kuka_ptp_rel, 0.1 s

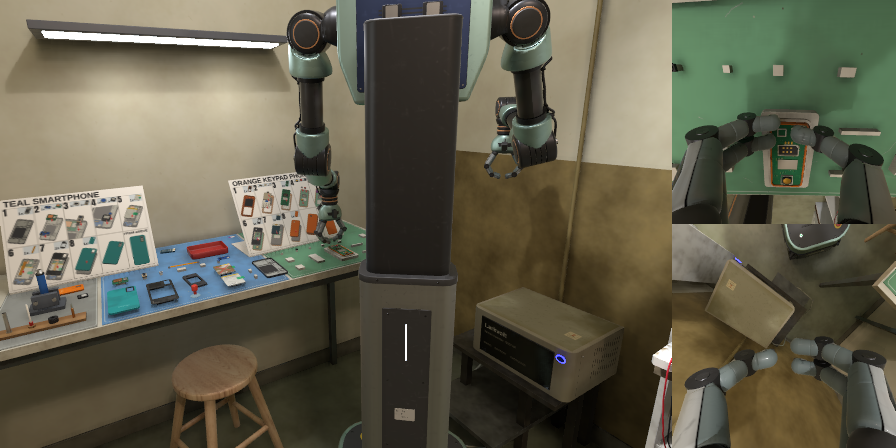R joints 16 16 97 17 -113 -76, 490 -323 265, 0 0 -100, 20 98 0, 13, tips 0 -15 130, 12 14 130, -12 15 131. L joints 10 5 64 5 -75 126, 455 278 32, 0 0 -100, 61 -79 0, 12, tips 0 15 130, 12 -12 130, -12 -15 132. Torso joints 941. Base. Camera -960 8 511, 95 17 -27, 16 -99 -3

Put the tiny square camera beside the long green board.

R: PTP_REL {A1 0.02, A2 0.04, A3 -0.07, A4 0.05, A5 0.04, A6 -0.01}
R: GRIP(12.9)
L: PTP_REL {A1 -0.30, A2 1.60, A3 0.06, A4 1.68, A5 0.12, A6 -1.80}
L: GRIP(12.1)
L: SET_middle({middle_x 0.0, middle_y 1.5, middle_z -0.6})
